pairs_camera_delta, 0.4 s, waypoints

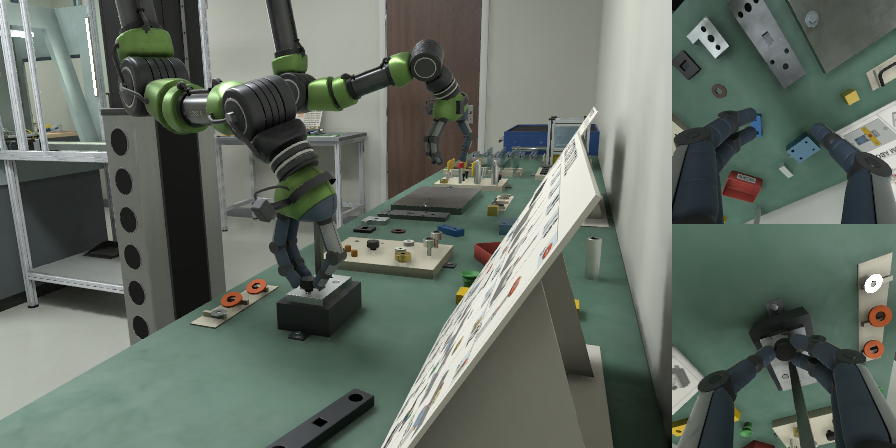R -37 71 747, 3 94 33, -81 -17 56, 15, tips 0 -17 145, 12 15 146, -12 15 146. L 276 -163 1318, 3 97 23, 90 -13 43, 60, tips 0 39 146, 12 -38 146, -12 -38 146. Base. Camera 313, -3 -97 -23

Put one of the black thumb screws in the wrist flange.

R: position x=+0 y=+1 z=+1 rotation rx=-0.2 ry=-6.0 rz=-1.6 grip=+10 thumb thumb_x=+0 thumb_y=-6 thumb_z=+0 index index_x=+0 index_y=+6 index_z=+0 middle middle_x=+0 middle_y=+5 middle_z=+0 | L: position x=+0 y=+0 z=+0 rotation rx=-0.1 ry=+0.0 rz=+0.0 grip=-1 thumb thumb_x=+0 thumb_y=-1 thumb_z=+0 index index_x=+0 index_y=+0 index_z=+0 middle middle_x=+0 middle_y=+0 middle_z=+0
